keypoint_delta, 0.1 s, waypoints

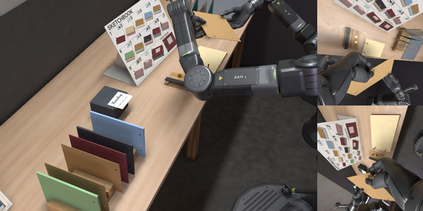R 277 752 1443, -88 -17 -44, -22 97 6, 7, tips 15 36 125, 21 58 126, 4 57 126, -13 57 122, -28 61 109. L 178 725 1335, 77 20 60, 35 -93 -13, 0, tips 14 -41 124, 23 -53 125, 4 -50 124, -11 -47 119, -28 -50 109. Base. Camera 1016, 0 66 75, 100 0 0

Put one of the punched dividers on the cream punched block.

R500500500499506500501494499t500506500i500494500m500494500r500495500l500493500 L501499500499502501498502500t499473487i497518492m500505498r501506496l500499500 B500500500
